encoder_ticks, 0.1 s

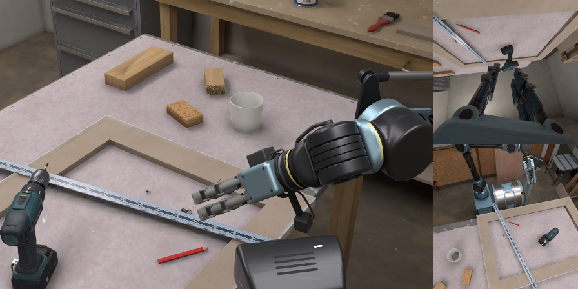R joints -150 -9 79 -44 62 -94, -155 422 356, -10 77 -63, -95 12 30, 34. Camera -874 -54 1044, 69 46 -55, 56 -83 1
342,1944,2949,1542,2756,981,34

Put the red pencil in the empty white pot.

382,1917,2967,1582,2704,1045,34
